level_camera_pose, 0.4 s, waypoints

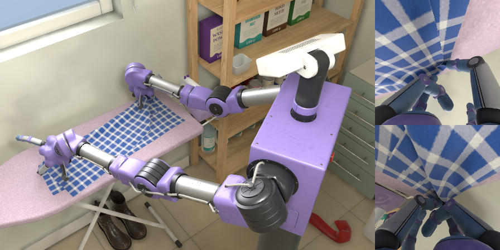R -222 1230 1508, 9 83 55, -68 -36 64, 0, tips 0 4 170, -26 0 113, 0 19 181, -59 0 179. L -606 1219 1081, -59 72 37, -37 17 -91, 36, tips 0 44 177, -25 0 114, 0 -12 179, -139 0 161. Camera 1255, -2 69 72, 100 2 0
R445808627509583555432464564000t500500500i500500500m500500500r500500500 L348805520441572537463517409036t500500500i500500500m500500500r500500500

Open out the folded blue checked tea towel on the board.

R445807627509583555432464564018t500484509m500507500r511500500 L348805520442572537463517409047t500511502
